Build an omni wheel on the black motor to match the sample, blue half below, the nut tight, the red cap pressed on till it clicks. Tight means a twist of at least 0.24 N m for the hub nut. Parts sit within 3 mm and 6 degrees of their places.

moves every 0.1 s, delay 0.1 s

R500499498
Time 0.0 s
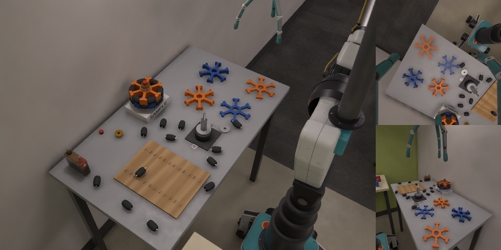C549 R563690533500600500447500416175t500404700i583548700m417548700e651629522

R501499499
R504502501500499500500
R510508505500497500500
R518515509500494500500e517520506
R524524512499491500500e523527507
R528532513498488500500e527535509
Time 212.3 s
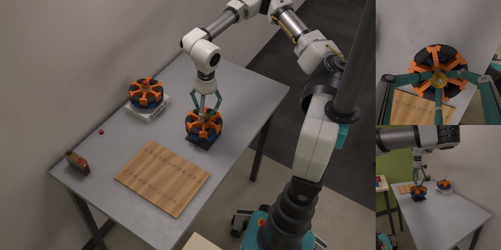C549 R510753480500600500564500423029t500480699i519511699m482511699e567668547

R501498500500575501500
R501498499500575500500
R501499499500571500500
R501499499500551500500e502494499
hold
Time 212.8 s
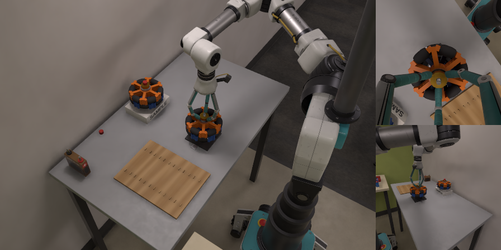C549 R510753480500600500466500406029t500479699i519511699m482511699e568665546

hold
hold
R501498499500501500500i485494495
hold
hold
hold
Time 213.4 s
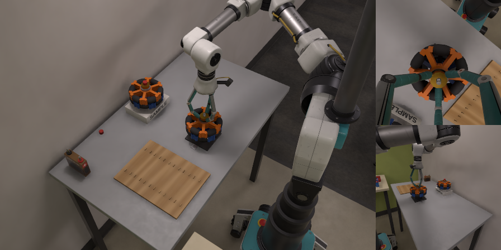C549 R510753480500600500452500412029t500479699i519511699m482511699e568664546

Rt500505498i490497497m510492496
hold
Rt500505499m512492496
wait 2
R501498499500499500500t500503499i495498499m506496498
R501498499500497500500t500500499i499500500m500499500
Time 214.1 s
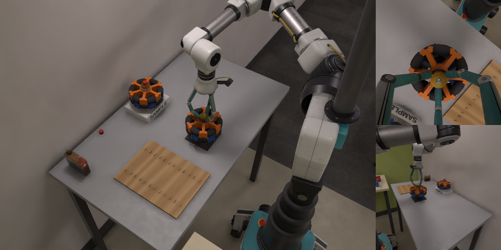C549 R510753480500600500452500413030t500479699i519511699m482510699e568664546

R501498499500495500500t500499500i501500500m499500500
R501498499501490500500t500498500i501501500m499501500
R500499499501471500500t500497500i502501500m499501500
R500499498501449500500t500497500i502501500m498501500
R500499498500433500500i502501500m498502500
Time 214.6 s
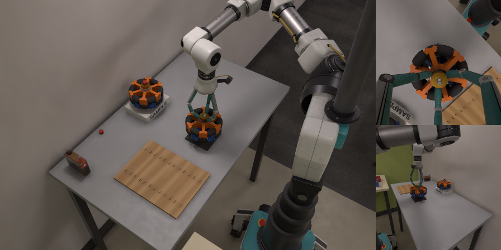C549 R510753480500600500470500405036t500476699i521513700m479512700e568664546

R500499499500427500500e502509503
R500499499500425500500t500499500i502500499m498501499
R500499499500424500500t500498501
R500499498500424500500i501500500e502506503
R499499498500424500500
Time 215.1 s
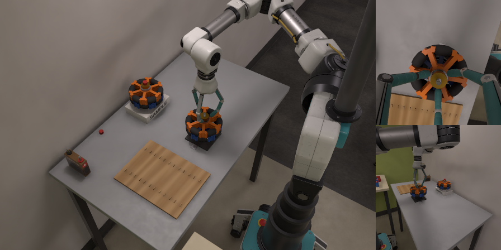C549 R510753480500600500568500426041t500473699i524513699m476513699e567668547

R499498498501425500500
R500498498500424500500
R501499498500424500500e503506503
R501499498500424500500
R501499498500425501500
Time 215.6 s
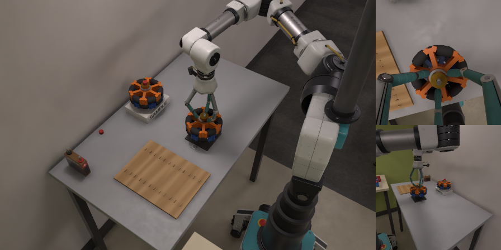C549 R510753480500600500597500526042t500473700i524514700m476513699e567670547

R500499498500425500500e502505502
R501499498500424500500
R501499498500424500500
R501499498500424500500
R501499499500424500500e503505502
